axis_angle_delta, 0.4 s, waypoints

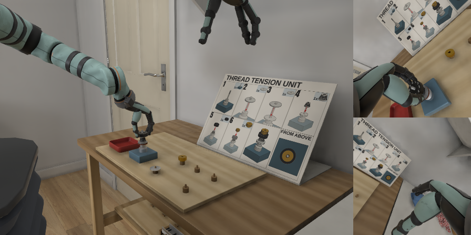R 510 38 382, 0 0 -100, 100 0 0, 81, tips 13 -10 103, 18 89 104, 3 89 105. L 429 414 100, 0 0 -100, -89 -45 0, 29, tips 13 -19 105, 20 -60 105, 5 -61 105. Base. Camera 234 -437 367, 33 91 -24, 94 -35 -1

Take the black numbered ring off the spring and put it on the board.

right position: 0.0 0.0 0.0; rotation: 0.59 -0.80 0.05 0.1
left position: 0.1 -0.1 2.6; gripper: 1.4; thumb: 0.0 -0.8 -0.2; index: -0.1 0.4 -0.1; middle: 0.0 0.4 -0.1
